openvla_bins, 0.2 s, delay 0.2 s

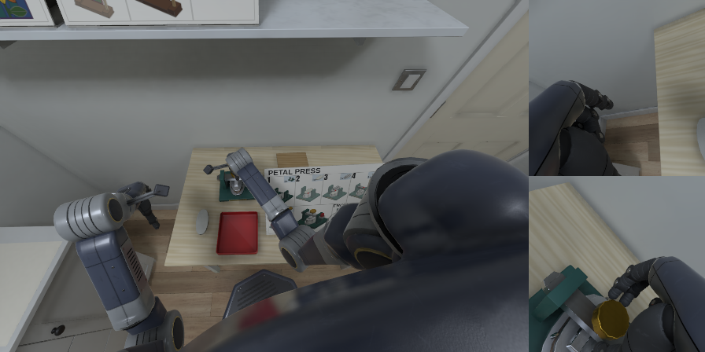R -124 -17 807, 0 55 84, -29 -80 52, 48, tips 15 15 125, 24 78 125, 6 78 125, -10 41 65, -22 40 58. L -326 91 546, 0 55 83, 46 74 -49, 72, tips 15 12 123, 16 -106 124, 6 -43 74, -10 -40 66, -21 -39 60. Base. Head -27 57. Camera 787, 0 -55 -84

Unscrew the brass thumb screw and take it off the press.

128 128 128 127 173 197 128 128 128 128 128 128 128 128 128 128 128 128 128 128 128 129 128 128 128 128 128 128 191 128 128 128 128 128 128 128 128 128 128 128 128 128 128 128 128 128 128 128 128
